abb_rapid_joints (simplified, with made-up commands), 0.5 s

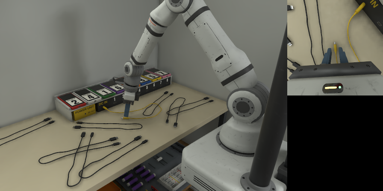R joints -11 36 113 15 24 -53, 566 122 37, 11 13 -98, 77 -64 0, 23. Torso joints 544. Base. Camera -250 708 600, 69 -58 -43, -65 -76 0
MoveAbsJ [-11.0,36.2,112.9,15.3,23.8,-52.7], v10, fine, tool0;
g_MoveTo 22.6;
Set_torso [543.7];
Set_base [0.0,0.0,0.0];

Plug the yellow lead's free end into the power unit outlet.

MoveAbsJ [-10.9,37.0,112.6,15.7,23.3,-53.3], v10, fine, tool0;
